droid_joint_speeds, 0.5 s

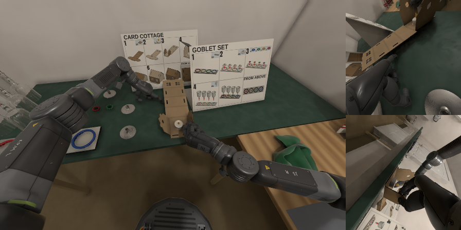R joints 54 55 -79 135 -31 -31 -2, 455 -53 66, 98 17 -10, -17 99 -1, 0, tips 16 37 123, 25 50 124, 8 49 123, -10 43 56, -22 42 51. L joints 89 23 -74 39 107 -81 -77, 648 183 0, 0 8 -100, -1 100 8, 61, tips 16 -18 107, 26 -143 97, 6 -43 74, -10 -40 66, -22 -39 60. Torso joints 177. Base. Head 3 40. Camera 163 4 473, 64 4 -77, 5 -100 -1

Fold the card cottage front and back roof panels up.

[0.00, 0.00, 0.00, 0.00, 0.00, 0.00, 0.00, 1.00, 0.000, 0.000, 0.000, 0.000, 0.000, 0.000, 0.001, 0.002, 0.002, 0.000, 0.000, 0.000, 0.000, 0.000, 0.000, -0.03, -0.03, 0.03, 0.04, 0.00, 0.04, 0.05, 0.37, 0.000, 0.000, 0.000, 0.000, 0.000, 0.000, 0.000, 0.000, 0.000, 0.000, 0.000, 0.000, 0.000, 0.000, 0.000, 0.000, 0.000, 0.000, 0.000, 0.00, 0.00]
